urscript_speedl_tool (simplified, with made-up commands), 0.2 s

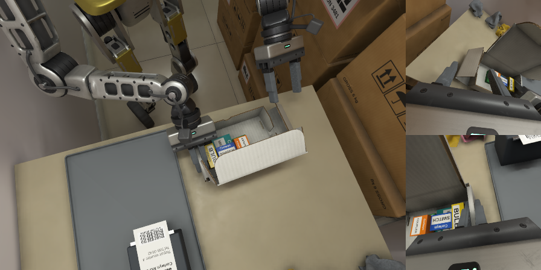R 2 597 86, 26 64 -72, -94 0 -34, 9. L 206 514 255, 26 57 -78, -84 -26 -47, 70. Base. Camera 642, 1 96 27, 100 -1 0

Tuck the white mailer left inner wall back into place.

right: speedl(in_tool([0.000, 0.000, 0.000, 0.00, 0.00, 0.00]), a=5)
right: rq_move(239)
left: speedl(in_tool([-0.028, -0.031, 0.019, -0.06, 0.18, -0.66]), a=5)
left: rq_move(49)
set_base([0.000, 0.000, 0.00])
